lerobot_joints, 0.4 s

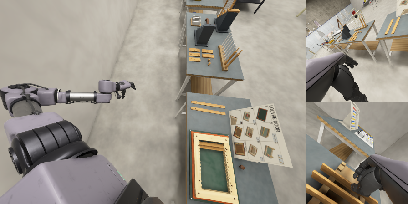R joints -38 42 64 22 -64 144, -42 -696 45, -6 -4 -100, -82 -57 7, 14, tips 15 32 125, 22 61 125, 5 61 125, -11 40 66, -27 38 59. L joints -44 71 122 14 -35 59, 361 437 260, 0 0 -100, -100 0 0, 96, tips 15 12 123, 26 -105 124, 5 -106 125, -16 -106 122, -40 -102 103. Torso joints 743. Base. Camera 204 40 954, 30 27 -92, 67 -74 0
{"right_j1.pos": -38.1, "right_j2.pos": 41.8, "right_j3.pos": 64.5, "right_j4.pos": 22.4, "right_j5.pos": -63.7, "right_j6.pos": 143.7, "right_grip.pos": 15, "right_thumb_x.pos": 15.2, "right_thumb_y.pos": 32.2, "right_thumb_z.pos": 124.5, "right_index_x.pos": 21.7, "right_index_y.pos": 61.3, "right_index_z.pos": 125.3, "right_middle_x.pos": 5.0, "right_middle_y.pos": 61.1, "right_middle_z.pos": 125.4, "right_ring_x.pos": -11.3, "right_ring_y.pos": 39.9, "right_ring_z.pos": 65.9, "right_little_x.pos": -27.1, "right_little_y.pos": 37.8, "right_little_z.pos": 59.2, "left_j1.pos": -44.3, "left_j2.pos": 70.9, "left_j3.pos": 121.5, "left_j4.pos": 14.4, "left_j5.pos": -35.2, "left_j6.pos": 58.9, "left_grip.pos": 100, "left_thumb_x.pos": 15.0, "left_thumb_y.pos": 12.0, "left_thumb_z.pos": 123.1, "left_index_x.pos": 25.9, "left_index_y.pos": -105.4, "left_index_z.pos": 124.4, "left_middle_x.pos": 5.0, "left_middle_y.pos": -106.2, "left_middle_z.pos": 125.3, "left_ring_x.pos": -16.1, "left_ring_y.pos": -106.3, "left_ring_z.pos": 121.7, "left_little_x.pos": -39.7, "left_little_y.pos": -102.0, "left_little_z.pos": 103.2, "t1.pos": 742.8, "forward.pos": 0.0, "left.pos": 0.0, "turn_left.pos": 0.0}

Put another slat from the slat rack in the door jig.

{"right_j1.pos": -31.7, "right_j2.pos": 38.3, "right_j3.pos": 55.7, "right_j4.pos": 18.9, "right_j5.pos": -60.8, "right_j6.pos": 140.2, "right_grip.pos": 14, "right_thumb_x.pos": 15.3, "right_thumb_y.pos": 32.3, "right_thumb_z.pos": 124.5, "right_index_x.pos": 21.6, "right_index_y.pos": 61.3, "right_index_z.pos": 125.3, "right_middle_x.pos": 5.0, "right_middle_y.pos": 60.9, "right_middle_z.pos": 125.5, "right_ring_x.pos": -11.3, "right_ring_y.pos": 39.9, "right_ring_z.pos": 66.0, "right_little_x.pos": -27.3, "right_little_y.pos": 37.6, "right_little_z.pos": 58.6, "left_j1.pos": -44.2, "left_j2.pos": 70.9, "left_j3.pos": 121.5, "left_j4.pos": 14.4, "left_j5.pos": -35.3, "left_j6.pos": 58.8, "left_grip.pos": 100, "left_thumb_x.pos": 15.0, "left_thumb_y.pos": 11.9, "left_thumb_z.pos": 123.1, "left_index_x.pos": 25.9, "left_index_y.pos": -105.4, "left_index_z.pos": 124.4, "left_middle_x.pos": 5.0, "left_middle_y.pos": -106.2, "left_middle_z.pos": 125.3, "left_ring_x.pos": -16.1, "left_ring_y.pos": -106.3, "left_ring_z.pos": 121.7, "left_little_x.pos": -39.7, "left_little_y.pos": -102.0, "left_little_z.pos": 103.2, "t1.pos": 742.9, "forward.pos": 0.2, "left.pos": -0.1, "turn_left.pos": 0.0}
